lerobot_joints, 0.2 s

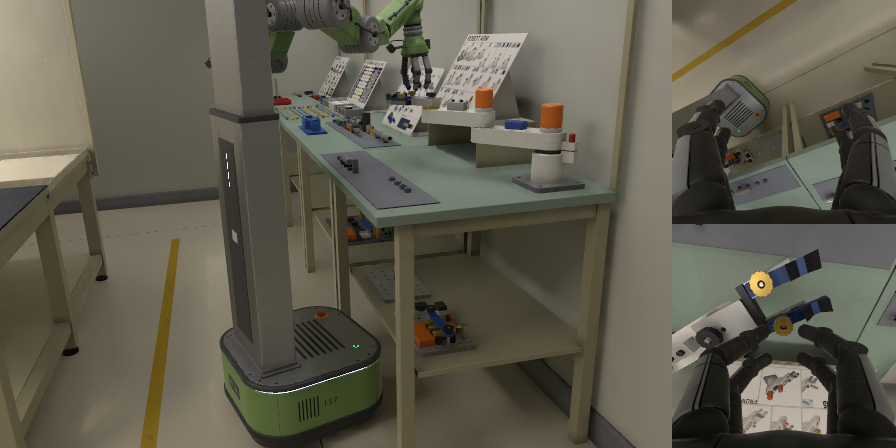R joints -28 -16 71 59 121 142 69, 460 -10 1032, 8 -2 -100, 13 99 0, 31, tips 19 -24 147, 18 24 147, -18 23 147, -18 -23 146. L joints 100 -18 47 89 105 165 -128, 22 539 992, 0 0 -100, 68 73 0, 126, tips 18 74 147, 18 -74 147, -18 -74 147, -18 74 147. Torso joints 836. Base. Camera -643 -1604 1196, 42 85 -30, 89 -46 -4
{"right_j1.pos": -27.9, "right_j2.pos": -15.9, "right_j3.pos": 70.7, "right_j4.pos": 59.2, "right_j5.pos": 121.2, "right_j6.pos": 142.2, "right_j7.pos": 68.7, "right_grip.pos": 25, "right_thumb_x.pos": 18.6, "right_thumb_y.pos": -23.6, "right_thumb_z.pos": 146.9, "right_index_x.pos": 18.4, "right_index_y.pos": 23.8, "right_index_z.pos": 146.9, "right_middle_x.pos": -18.4, "right_middle_y.pos": 23.0, "right_middle_z.pos": 146.6, "right_ring_x.pos": -18.4, "right_ring_y.pos": -22.7, "right_ring_z.pos": 146.2, "left_j1.pos": 100.0, "left_j2.pos": -18.1, "left_j3.pos": 46.9, "left_j4.pos": 89.3, "left_j5.pos": 104.9, "left_j6.pos": 165.0, "left_j7.pos": -128.4, "left_grip.pos": 100, "left_thumb_x.pos": 18.4, "left_thumb_y.pos": 74.0, "left_thumb_z.pos": 146.6, "left_index_x.pos": 18.4, "left_index_y.pos": -74.1, "left_index_z.pos": 146.5, "left_middle_x.pos": -18.4, "left_middle_y.pos": -74.1, "left_middle_z.pos": 146.5, "left_ring_x.pos": -18.4, "left_ring_y.pos": 74.0, "left_ring_z.pos": 146.6, "t1.pos": 835.6, "forward.pos": 0.0, "left.pos": 0.0, "turn_left.pos": 0.0}

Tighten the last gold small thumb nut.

{"right_j1.pos": -27.5, "right_j2.pos": -18.1, "right_j3.pos": 73.8, "right_j4.pos": 57.3, "right_j5.pos": 127.2, "right_j6.pos": 137.7, "right_j7.pos": 43.7, "right_grip.pos": 25, "right_thumb_x.pos": 18.6, "right_thumb_y.pos": -23.5, "right_thumb_z.pos": 146.9, "right_index_x.pos": 18.4, "right_index_y.pos": 23.9, "right_index_z.pos": 146.9, "right_middle_x.pos": -18.4, "right_middle_y.pos": 23.6, "right_middle_z.pos": 146.4, "right_ring_x.pos": -18.4, "right_ring_y.pos": -22.9, "right_ring_z.pos": 146.2, "left_j1.pos": 100.0, "left_j2.pos": -18.2, "left_j3.pos": 47.0, "left_j4.pos": 89.3, "left_j5.pos": 104.9, "left_j6.pos": 165.0, "left_j7.pos": -128.4, "left_grip.pos": 100, "left_thumb_x.pos": 18.4, "left_thumb_y.pos": 74.0, "left_thumb_z.pos": 146.6, "left_index_x.pos": 18.4, "left_index_y.pos": -74.1, "left_index_z.pos": 146.5, "left_middle_x.pos": -18.4, "left_middle_y.pos": -74.1, "left_middle_z.pos": 146.5, "left_ring_x.pos": -18.4, "left_ring_y.pos": 74.1, "left_ring_z.pos": 146.5, "t1.pos": 835.6, "forward.pos": -0.1, "left.pos": 0.1, "turn_left.pos": 0.0}
